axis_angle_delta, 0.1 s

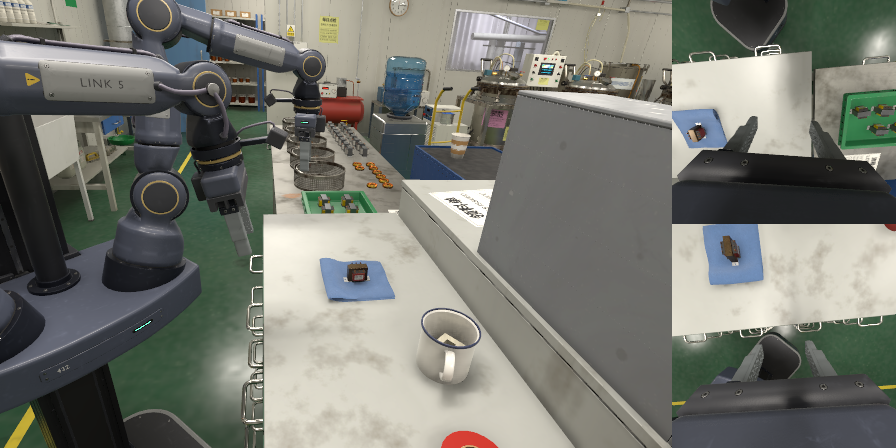R 384 145 172, 16 15 -98, 70 -72 0, 60. L 210 510 182, 0 0 -100, -57 82 0, 74. Camera 790 -213 456, -50 75 -43, 82 57 6

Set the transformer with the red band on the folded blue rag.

right position: -0.1 -0.3 0.1; rotation: -0.63 0.78 -0.03 0.5
left position: 0.0 0.0 0.0; rotation: 0.99 0.13 0.03 0.1
